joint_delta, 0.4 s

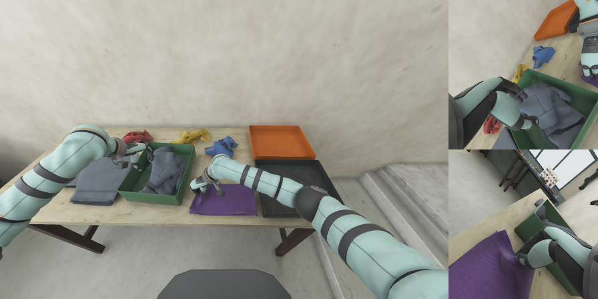R joints 58 13 -60 73 88 -65 -13, 439 106 846, 0 0 -100, 3 100 0, 0, tips 14 38 102, 15 41 104, 4 44 105. L joints 28 60 -13 116 85 -91 46, 476 291 1005, 0 0 -100, -94 34 0, 40, tips 13 -13 104, 18 -65 105, 4 -66 105. Torso joints 293. Base. Head 0 40. Camera 116 1 1428, 71 0 -70, 0 -100 0

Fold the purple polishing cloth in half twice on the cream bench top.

R502510503510508493503500t501512495i501490496m500495497 L500500500500500500500501t500500500i500500500m500500500 B500500500
